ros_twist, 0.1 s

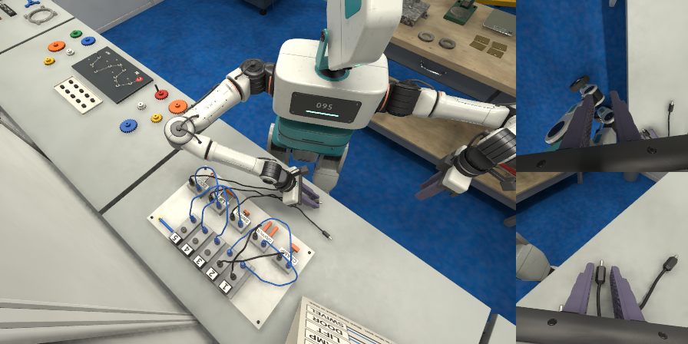R 318 51 867, -7 68 -73, 99 10 0, 27. L 307 339 1057, -4 -8 -100, 91 -42 0, 27. Base. Camera 738 -84 1767, -48 -10 -87, -21 98 0

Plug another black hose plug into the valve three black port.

right_twist: {linear: {x: 0.000, y: 0.000, z: 0.000}, angular: {x: 0.00, y: 0.00, z: 0.00}}
right_gripper: {position: 0.000}
left_twist: {linear: {x: 0.000, y: 0.000, z: 0.000}, angular: {x: 0.00, y: 0.00, z: 0.00}}
left_gripper: {position: 0.027}
cmd_vel: {linear: {x: 0.000, y: 0.000}, angular: {z: 0.00}}
